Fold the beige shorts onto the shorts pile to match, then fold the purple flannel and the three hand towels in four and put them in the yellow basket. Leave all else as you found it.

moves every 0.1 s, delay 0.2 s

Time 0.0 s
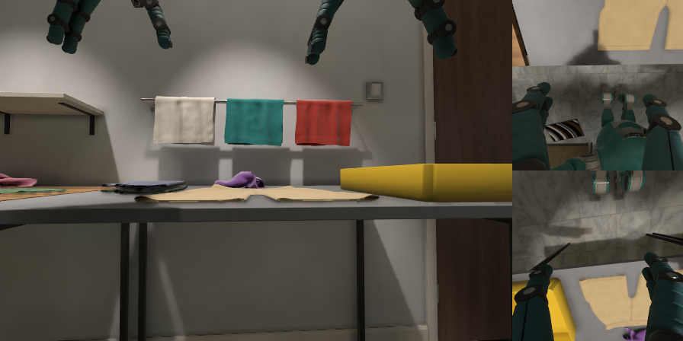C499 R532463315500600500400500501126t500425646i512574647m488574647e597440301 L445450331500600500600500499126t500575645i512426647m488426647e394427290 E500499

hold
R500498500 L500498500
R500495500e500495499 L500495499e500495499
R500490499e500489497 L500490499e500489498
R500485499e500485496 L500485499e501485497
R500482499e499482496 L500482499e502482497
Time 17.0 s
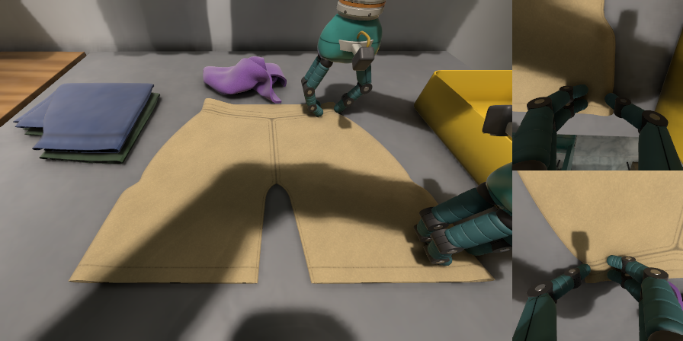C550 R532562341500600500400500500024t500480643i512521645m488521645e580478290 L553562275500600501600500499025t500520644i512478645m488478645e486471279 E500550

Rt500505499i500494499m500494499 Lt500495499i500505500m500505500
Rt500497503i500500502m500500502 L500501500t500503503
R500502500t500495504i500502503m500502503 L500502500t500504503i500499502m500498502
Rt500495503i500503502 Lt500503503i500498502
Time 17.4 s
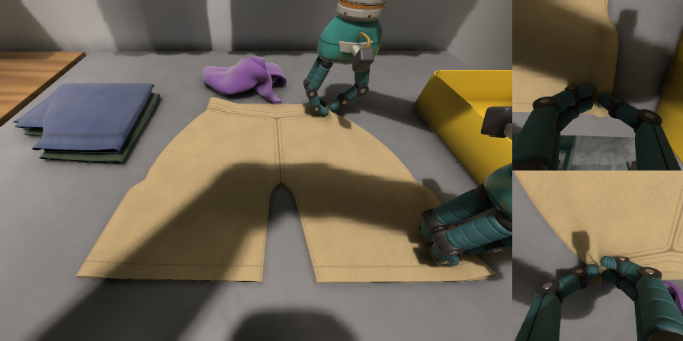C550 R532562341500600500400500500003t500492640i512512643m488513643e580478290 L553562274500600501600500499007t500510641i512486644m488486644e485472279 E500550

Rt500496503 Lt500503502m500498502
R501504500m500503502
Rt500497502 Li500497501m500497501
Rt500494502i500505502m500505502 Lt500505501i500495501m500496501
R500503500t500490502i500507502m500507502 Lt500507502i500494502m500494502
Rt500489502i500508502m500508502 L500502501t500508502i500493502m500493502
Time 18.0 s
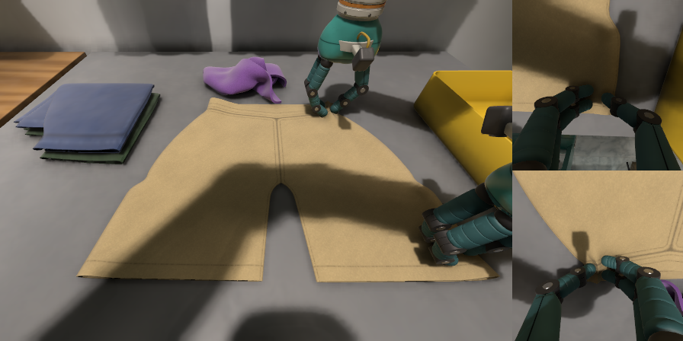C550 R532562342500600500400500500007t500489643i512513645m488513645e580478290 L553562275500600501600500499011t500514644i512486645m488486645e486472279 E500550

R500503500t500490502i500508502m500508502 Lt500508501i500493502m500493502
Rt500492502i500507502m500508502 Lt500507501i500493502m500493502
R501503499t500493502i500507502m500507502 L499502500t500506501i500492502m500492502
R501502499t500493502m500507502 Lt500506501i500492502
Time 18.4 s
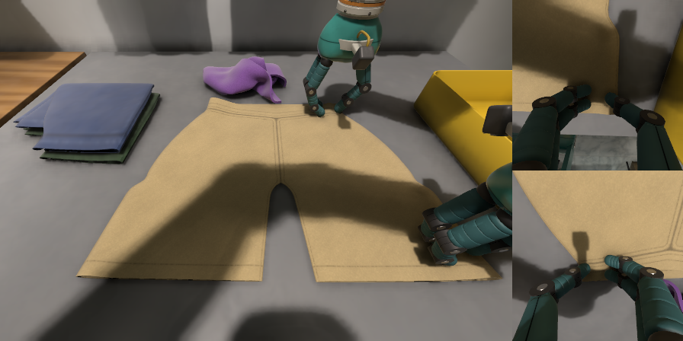C550 R532562342500600500400500500020t500480644i512518646m488518646e580478290 L553562275500600501600500499019t500520645i512483645m488483645e486472279 E500550

Rt500503499i500498500m500499500 Lt500497499i500500501m500500501
R499503500t500518493i500487496m500488496 Lt500484494i500511497m500511497
Rt500531485i500478491m500478491 Lt500472487i500521492m500521492
Rt500530484i500476489m500476490 Lt500471485i500523490m500523490
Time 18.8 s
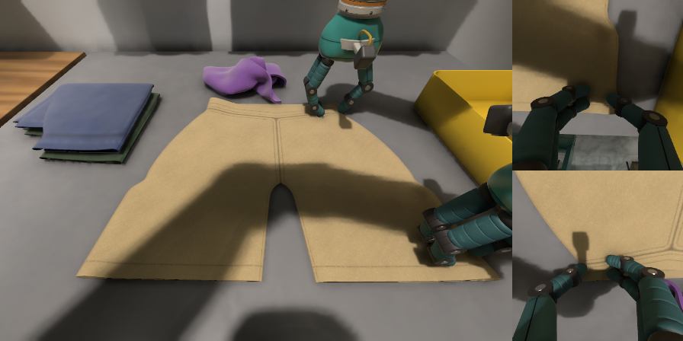C550 R533561342500600500400500500024t500478645i512519646m488519646e580478290 L553562274500600501600500499021t500520644i512482646m488482646e485471279 E500550

Rt500521489i500482492m500481492 Lt500480489i500519492m500519492
R500501500m500483493 L500501500t500486493i500514494m500515494
R500502500t500518490i500483493m500484493 L500502500t500489496i500512496m500512496
R500503500t500516492i500484494m500485494 Lt500492497i500509497m500510497
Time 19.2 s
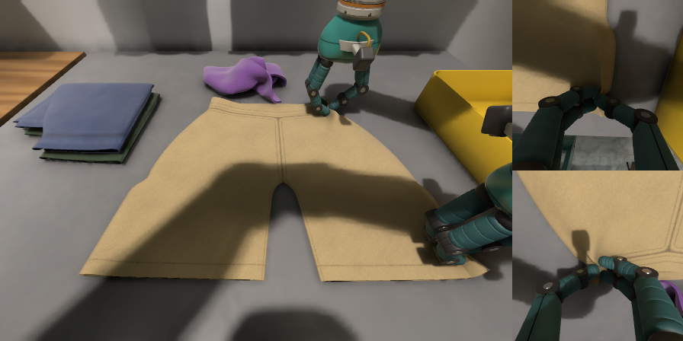C550 R532562341500600500400500500000t500493640i512509643m488509643e580478290 L553562275500600501600500499000t500504638i512493642m488492643e485472279 E500550

Rt500513494i500487495m500488495 Lt500496499i500506498m500507498
Rt500511496i500489496m500490497 L500503500t500499501i500504499m500504499
R500504500t500508497i500492497m500493497 Lt500502502i500502500m500502500
Rt500505499i500494499m500495499 Lt500503503i500500501m500501500
Rt500513494i500488495m500489495 Lt500497500i500505499m500505499
R500503500t500521488i500481491m500482492 Lt500492496i500508497m500508497
Rt500524485i500479489m500480490 Lt500483491i500515494m500515494
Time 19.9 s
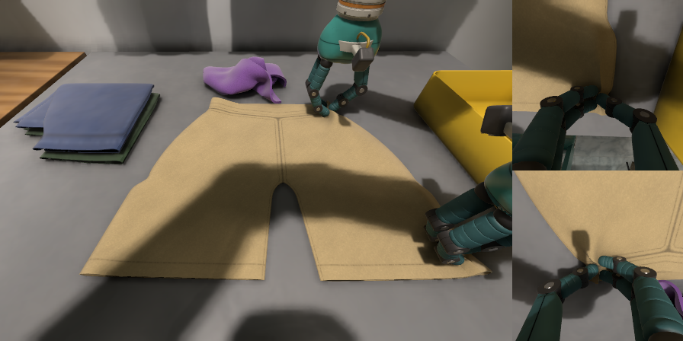C550 R532562342500600500400500500000t500493642i512509644m488509644e580478290 L553562275500600501600500499000t500506642i512493644m488492645e485472279 E500550

Lt500476485i500521489m500521489
R501503500t500524485i500478489m500480490 L500502500
Lt500477485i500520489m500520489
R500502500 Li500520489m500520489
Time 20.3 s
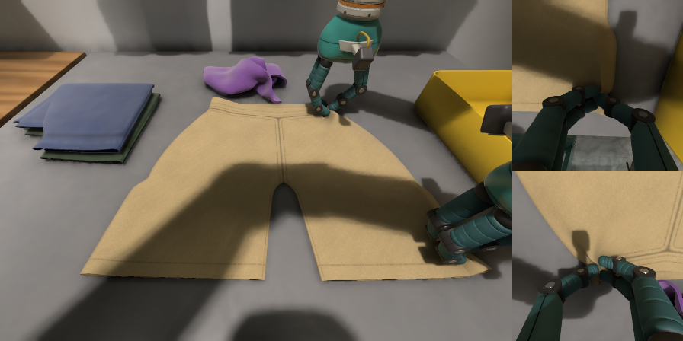C550 R532562342500600500400500500000t500493642i512509645m488508644e580478290 L553562275500600501600500499000t500504641i512495644m488495644e485472279 E500550

hold
L500502500t500479486
Rm500479489 Li500521489
hold
Lt500479486m500510495
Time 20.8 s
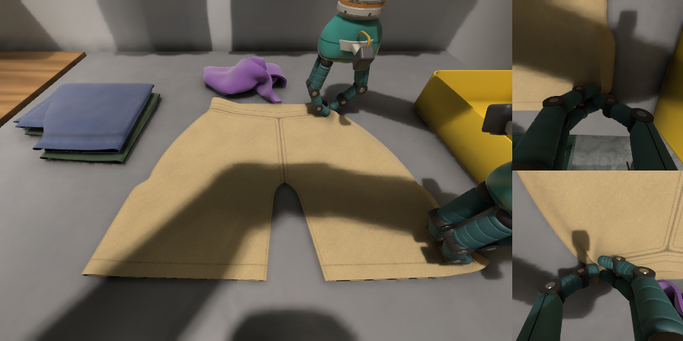C550 R532562342500600500400500500000t500493642i512509645m488508644e580478290 L553561275500600501600500499000t500502641i512495644m488498643e485471280 E500550

Lm500509495
Li500523488
Lm500510494
Lm500511494
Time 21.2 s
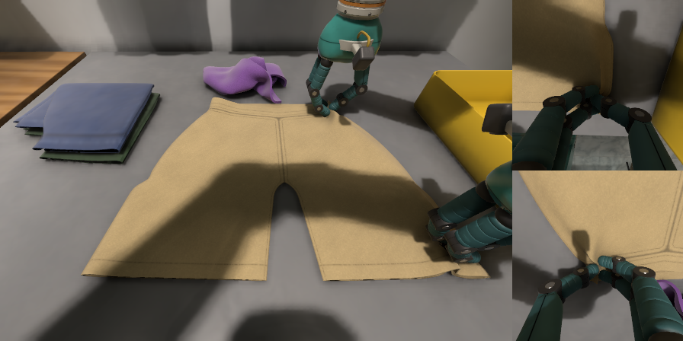C550 R532562342500600500400500500000t500493642i512509645m488508644e580478290 L553562275500600501600500500000t500499639i512495645m488505640e485471280 E500550

hold
Li500522487
R500501500 L500499499
R500498500 L500496499499500500500
R500494500 L499492499
R499491500 L497488498
R498489500 L496486498t500482488i500518489m500512494
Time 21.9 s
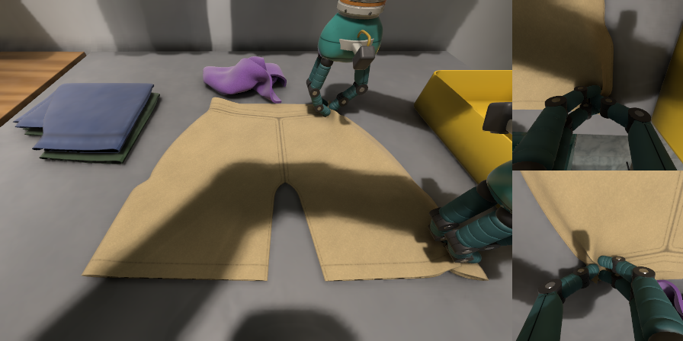C550 R532561341500600500400500500000t500493642i512508645m488508644e580478290 L553561275500600501600500500000t500498639i512496645m488505640e485471280 E500550

R498488500 L496485498499500500500
R497488500 L496484498
R496489501 L495484499t500482487i500517490m500513493
R496490501 L494485500t500481487
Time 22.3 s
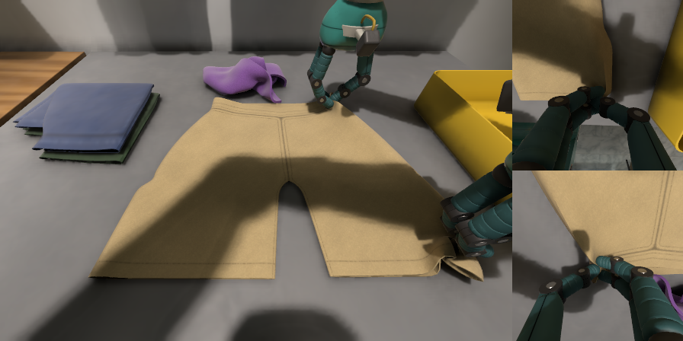C550 R532557341500600500400500500000t500494641i512506644m488507644e581475290 L551555274500600500600500500000t500497639i512501643m488505641e483466282 E500550

R496490500 L493485500
R496491500 L493486499i500518489
R496493500 L494489500t500481486m500514492
R496496500 L496492500
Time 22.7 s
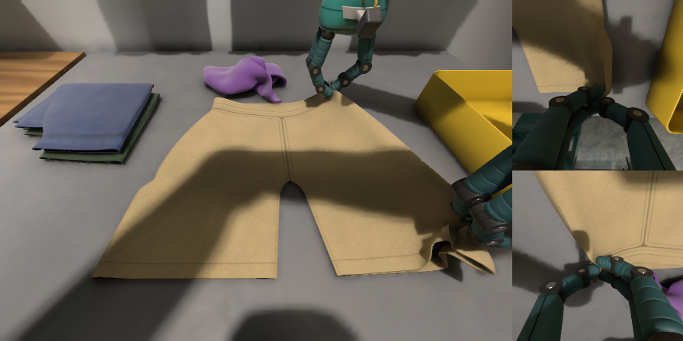C550 R530552341500600500400500500000t500494641i512506644m488507644e581473290 L548548274500600500600500500000t500497640i512501644m488504641e480461284 E500550

R497497500 L497494500
hold
hold
hold
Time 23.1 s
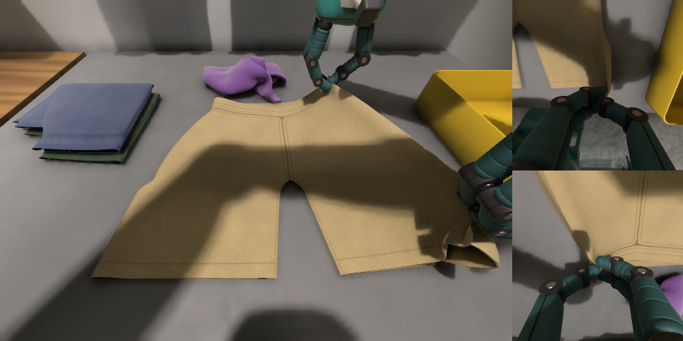C550 R529549341500600500400500500000t500495641i512506644m488507644e580471291 L546544274500600500600500500000t500496640i512504643m488505641e477458285 E500550

Lm500515492
hold
Lt500481487i500516490
hold
Lm500515491
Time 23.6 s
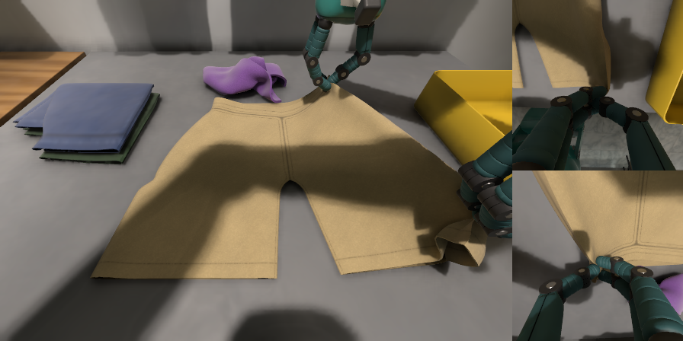C550 R529549341500600500400500500000t500495641i512506644m488507644e580471291 L546543274500600500600500500000t500496639i512504642m488505641e477458285 E500550

Lt500480486i500518490m500516491
L499499500i500518489
R498499500 L496496500t500480485i500519488m500517490
R496497501 L491493500t500479485i500520487m500519489
R494495501 L487490501
R492495501 L484488501i500520488m500517490
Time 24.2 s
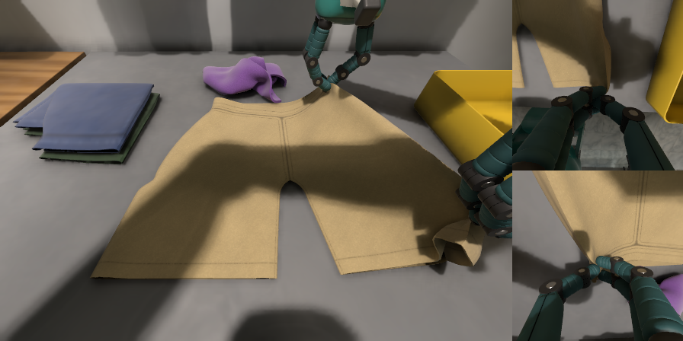C550 R528549341500600500400500500000t500495641i512506644m488507644e580471291 L545543274500600500600500500000t500494640i512504644m488505642e476457286 E500550

R491495501 L480487501i500518489
R502501500 L504503500t500482487m500516490
hold
hold
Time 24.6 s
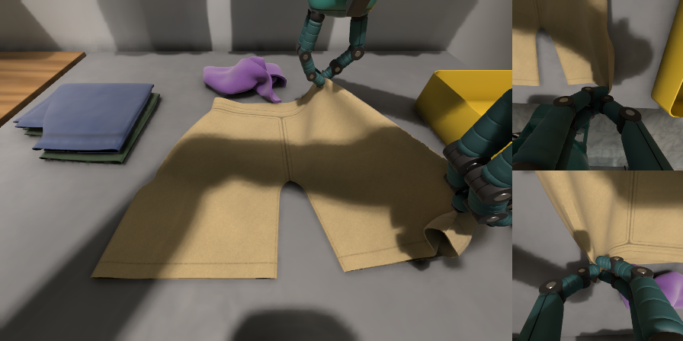C550 R525547342500600500400500500000t500495641i512506644m488507644e578471292 L538538274500600500600500500000t500491639i512506643m488508642e469453288 E500550

hold
Lt500481486
hold
hold
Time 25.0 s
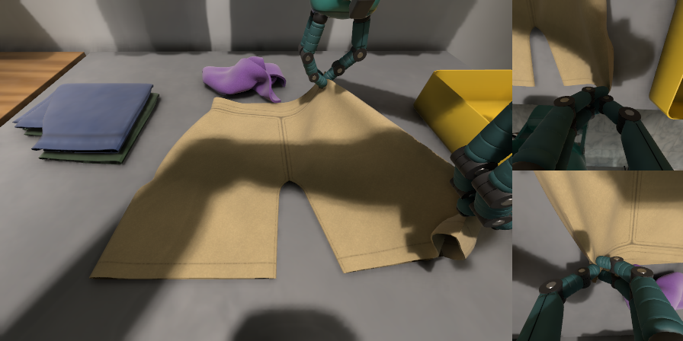C550 R526547342500600500400500500000t500495641i512506644m488507644e578471291 L542540274500600500600500500000t500492640i512507643m488508642e473455287 E500550

Lt500481485
hold
hold
Lt500482486
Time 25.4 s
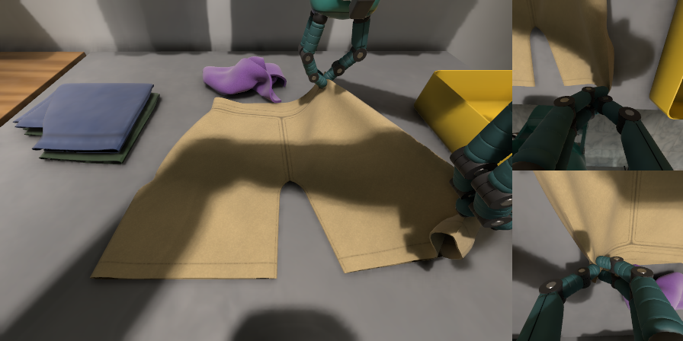C550 R526547342500600500400500500000t500495641i512506644m488507644e579471291 L542540274500600500600500500000t500491640i512507643m488508642e473455287 E500550

hold
hold
hold
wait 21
Lt500483487
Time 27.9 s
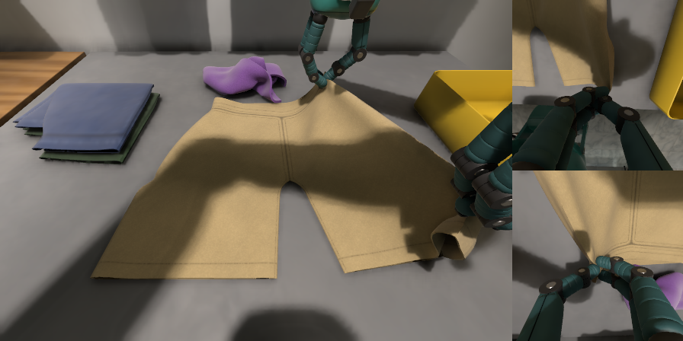C550 R527547342500600500400500500000t500495641i512506644m488507644e579471291 L542540274500600500600500500000t500490639i512507642m488509642e473455287 E500550

hold
hold
hold
Lt500483486
hold
hold
hold
hold
hold
hold
Lt500483487
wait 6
Lt500483486
hold
hold
hold
R498499500 L497497500
R496498500 L493495500t500483487
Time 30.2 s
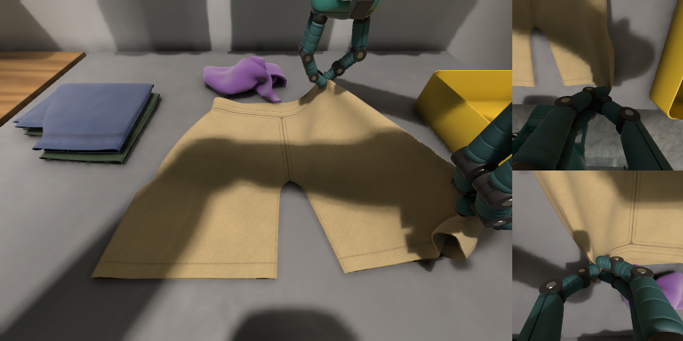C550 R527547342500600500400500500000t500495641i512506644m488507644e579471291 L542540274500600500600500500000t500490639i512508642m488509641e473455287 E500550

R494496501 L488492500
R492495502 L484490500
R490495502 L480489500
R488495501 L477490500500500500500
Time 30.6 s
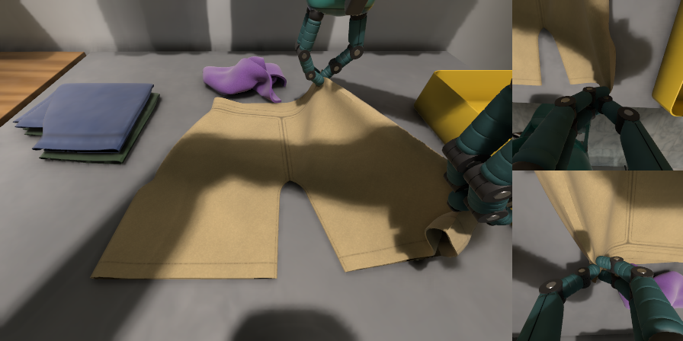C550 R525546342500600500400500500000t500495641i512506644m488507644e578471292 L538537274500600500600500500000t500490639i512508642m488509641e470453288 E500550

R488495501 L476491501500500498500
R487496500 L475492501500500496500
R486496500 L474493500500500495500t500483486
R486496500 L473493500500500495500
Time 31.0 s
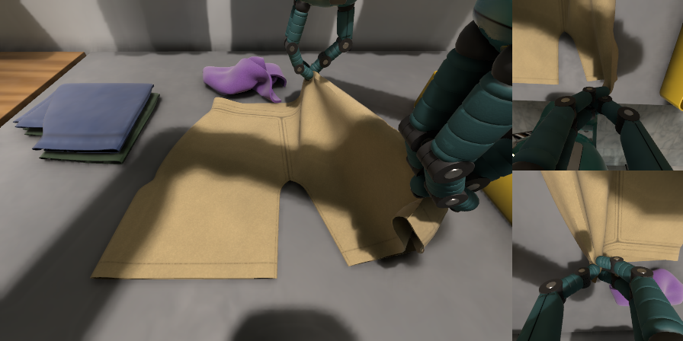C550 R520544342500600500400500500000t500495641i512506644m488507644e574470293 L528533275503600500600497500000t500490639i512508642m488509641e460448291 E500550

R486498500 L473495501500500495500
R486499500 L473496501500500495500
R486499500 L474498500499500495500
R486499500 L473500500499500495500t500483487e464498498
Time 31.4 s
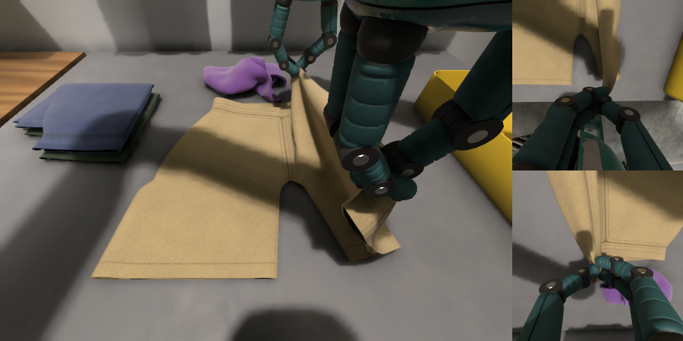C550 R513543342500600500400500500000t500495641i512506644m488507644e569470294 L516530275511599501599489500000t500490639i512508642m488509641e444445293 E500550

R486501500 L473502500500500494500
R486502500 L474504500500500494500
R485503499 L473507500500500494500
R485503500 L474507500500500494500
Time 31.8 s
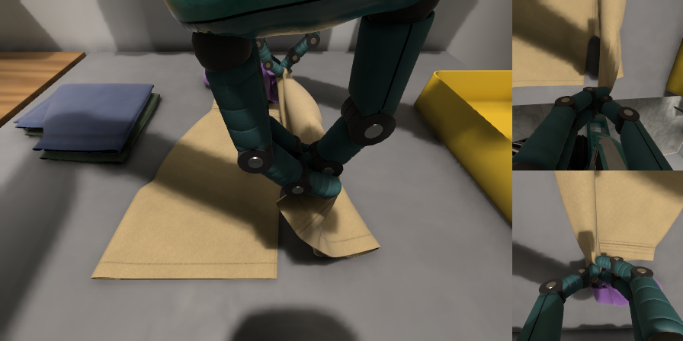C550 R507543342500600500400500500000t500495641i512506644m488507644e563471294 L504531275520598500598480500000t500490639i512508642m488509641e428445293 E500550

R486503500 L474507499500500494500
R486504500 L474508499500500493500
R486504501 L475509500500500493500e462507484
R486505501 L475510500500501494500t500483486
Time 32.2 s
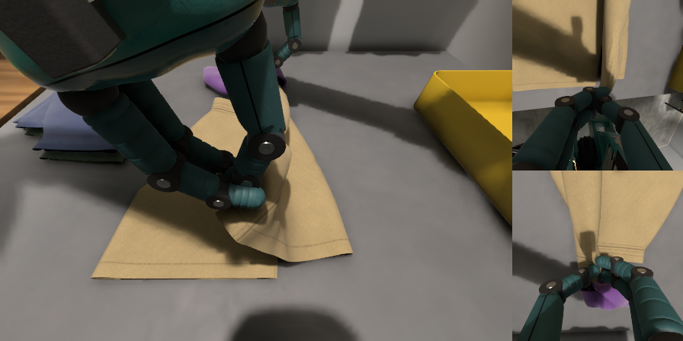C550 R501544342500600500400500500000t500495641i512506644m488507644e557472294 L493534275529596500596471500000t500490639i512508642m488509641e410449289 E500550

R486506500 L476512500500500494500
R486507500e484501499 L477513500500500494500
R487507501 L477514500500500493500
R487507501 L477515501500500493500t500483487
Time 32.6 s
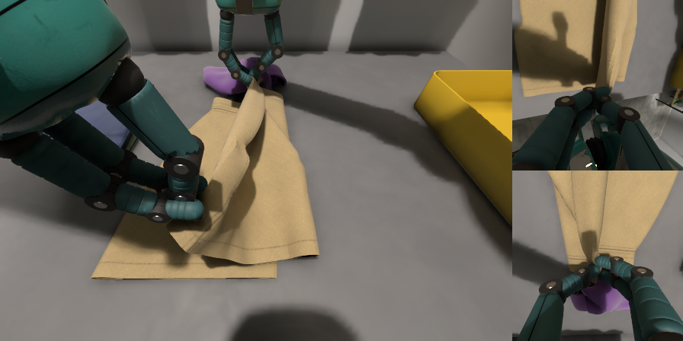C550 R494547342500600500400500500000t500495641i512506644m488507644e550474294 L482538275539592500592461500000t500490639i512508642m488509641e393453281 E500550

R488508500 L477515501500500494500
R488508500 L478515500500500494500
R488508500 L478515500500500494500e482501480
R488508500 L478515501500500494500
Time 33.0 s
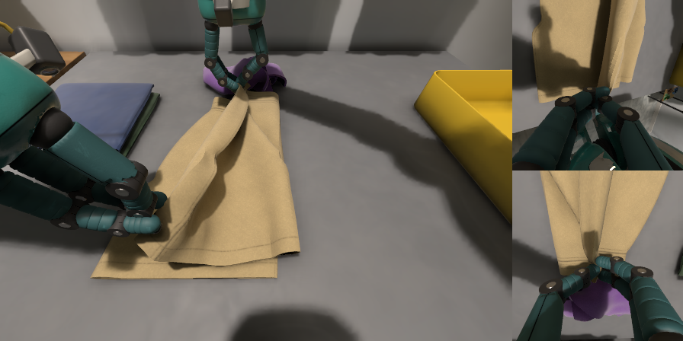C550 R489550343500600500400500500000t500495641i512506644m488507644e543475293 L472545275548588500588452500000t500490639i512508642m488509641e380457271 E500550

R490508501 L481514501500500495500
R491507501 L484513501500500496500
R493505500 L488510501500500497500t500483486
R495504500 L492507500500500498500
